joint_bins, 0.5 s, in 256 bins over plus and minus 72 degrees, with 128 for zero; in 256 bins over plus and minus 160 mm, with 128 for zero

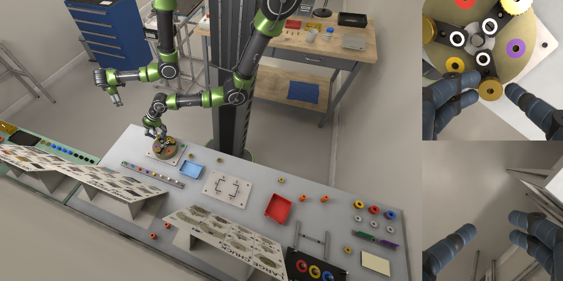R joints 51 1 92 -39 -85 -101, 276 -579 962, -1 0 -100, 64 77 0, 34, tips 0 -26 146, 12 25 147, -12 25 146. L joints -59 10 78 -13 -49 -160, 361 -209 943, 0 -1 -100, 72 -69 0, 26, tips 0 22 145, 12 -21 146, -12 -22 146. Torso joints 838. Base. Camera 762 405 1808, -48 -32 -81, -50 86 -4

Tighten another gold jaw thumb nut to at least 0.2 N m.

128 128 128 128 128 128 69 128 128 128 128 128 128 128 128 128 125 129 126 110 121 158 65 128 129 128 128 128 128 128 128 128 128 128 128 128
